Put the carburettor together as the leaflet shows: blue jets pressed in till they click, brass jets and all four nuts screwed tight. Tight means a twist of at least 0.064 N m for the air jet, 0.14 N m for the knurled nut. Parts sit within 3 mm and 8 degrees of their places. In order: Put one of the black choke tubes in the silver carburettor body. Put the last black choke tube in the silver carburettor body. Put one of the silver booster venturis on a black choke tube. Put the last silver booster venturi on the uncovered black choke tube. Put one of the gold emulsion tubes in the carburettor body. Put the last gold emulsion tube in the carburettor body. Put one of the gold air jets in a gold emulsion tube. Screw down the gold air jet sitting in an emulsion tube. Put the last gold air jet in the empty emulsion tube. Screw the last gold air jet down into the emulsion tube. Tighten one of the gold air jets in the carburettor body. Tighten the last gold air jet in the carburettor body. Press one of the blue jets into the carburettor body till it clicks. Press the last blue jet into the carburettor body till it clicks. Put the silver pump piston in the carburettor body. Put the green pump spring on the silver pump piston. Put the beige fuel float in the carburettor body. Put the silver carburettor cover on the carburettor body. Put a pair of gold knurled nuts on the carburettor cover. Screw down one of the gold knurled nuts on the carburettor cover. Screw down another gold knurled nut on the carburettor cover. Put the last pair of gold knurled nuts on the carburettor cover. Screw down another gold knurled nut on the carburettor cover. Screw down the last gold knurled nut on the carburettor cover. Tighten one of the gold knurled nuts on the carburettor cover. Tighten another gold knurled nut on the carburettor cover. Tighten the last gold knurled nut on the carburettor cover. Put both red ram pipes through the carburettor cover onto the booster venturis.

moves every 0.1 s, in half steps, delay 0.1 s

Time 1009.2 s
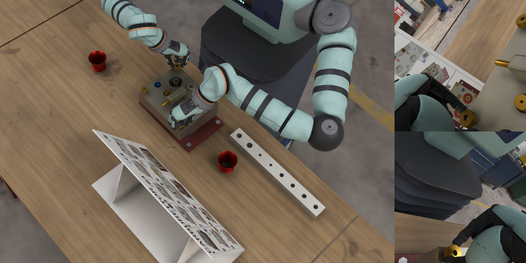C559 R509802485500600500600500506010t514523605i513555605m505537553e457784542 L513803435500600500591501542013t512479604i513442605m505464562e600763409

Rt499497500m500499507
Rm500499506
Rm500500505
R502498500m500500502
R504500498m500500502
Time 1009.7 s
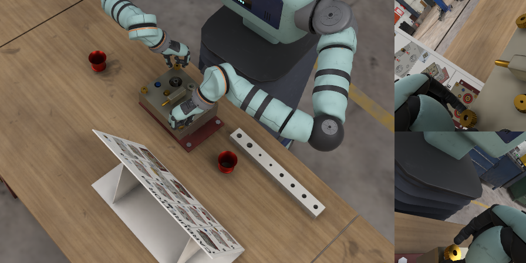C559 R509802485500600500600500506015t513520605i513559605m505536561e457784541 L513803435500600500591501542013t512479604i513442605m505464562e600763409

hold
hold
Rt500502500
Rt500506500i500495500
hold
Rt500505500i500495500
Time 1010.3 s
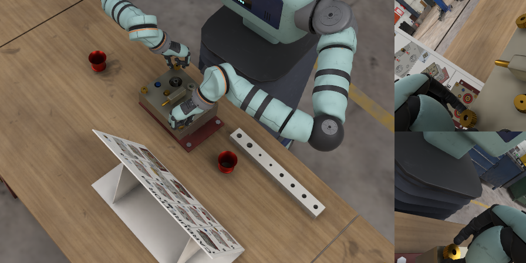C559 R509802484500600500600500506010t513523605i513556606m505536562e458784541 L513803435500600500591501542013t512479604i513442605m505464562e600763409

Rt500500499i500495500
Ri500495500
Rt500503499i500498499
Rt500509498i500495498
Rt501513497i501492497m500500497
hold
Ri501491497
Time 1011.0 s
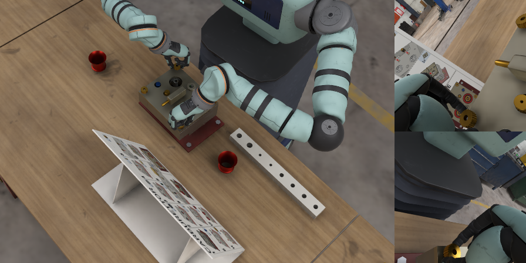C559 R509802484500600500600500506007t513524604i513552605m505536560e458784541 L513803435500600500591500542013t512479604i513442605m505464562e600763409

Rm500500497
hold
Rt500511497m500500497
Rt500509498i501493498m500500497
Rt500506499i501496499
Rt499506499i500497499m500501499
hold
Rm500500501
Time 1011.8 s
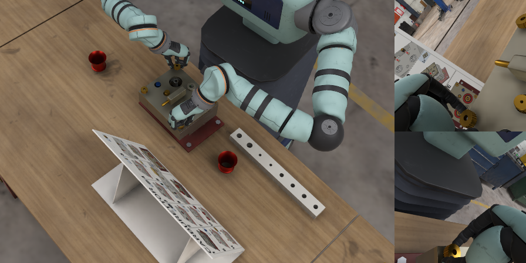C559 R509802484500600500600500506008t513524605i513553605m506537556e458784541 L513803435500600500591501542013t512479604i513442605m505464562e600763409

Ri501496499
hold
Ri501495499m500500501
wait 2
Rt501509498i501492498
Rt500499500i500502500m500500501
Rt499495500i500505500m500500502
Rt496496500i504504500m500500503
Rt491499500i509501500
Rt488504500i512496500m500500502
Rt489506500i511494500m500500502
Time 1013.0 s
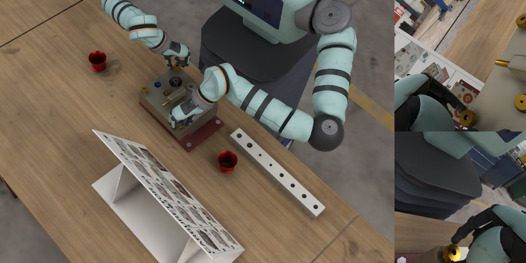C559 R510802484500600500600500506012t505521605i521555605m506537559e458784541 L513803435500600500591501542013t512479604i513442605m505464562e600763409

Rt495508500i504493500
Rt503510499i498491498
Rt508512499i493489497m500500501
Rt510507499
hold
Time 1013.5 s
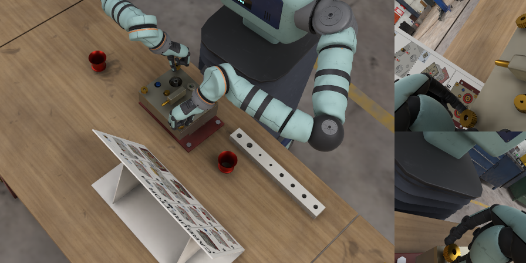C559 R509802484500600500600500506000t502530605i523547605m506536561e458784541 L513803435500600500591501542013t512479604i513442605m505464562e600763409

Rt509505499
Rt509506499i495494497
Rt510507498
Rt510507498i494494497
Rt510508497i495493497m500500501
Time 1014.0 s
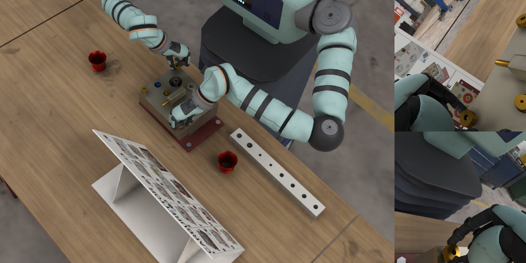C559 R510802484500600500600500506004t507526605i519549605m506537562e458784541 L513803435500600500591501542013t512479604i513442605m505464562e600763409

Rt509509497i496492497
Rt508510497
Rt504499500i498502500
Rt502497500i498505500
Rt502495500i499506500
